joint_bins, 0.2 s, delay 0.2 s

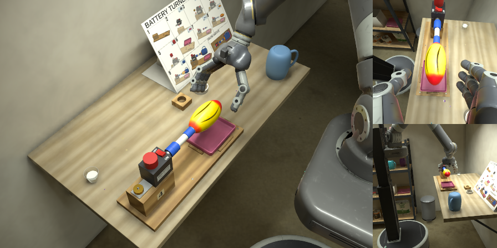R joints 57 55 23 98 0 63 -64, 515 -182 197, 8 64 -77, 99 -11 1, 117, tips 0 -71 176, 30 70 178, 0 69 178, -30 69 178. Torso joints 985. Base. Camera 139 567 1056, 35 -53 -77, -85 -52 -3

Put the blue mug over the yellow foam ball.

122 124 122 128 126 122 138 195 128 128 128 128 128 128 128 128 128 128 128 128 128 128 128 128
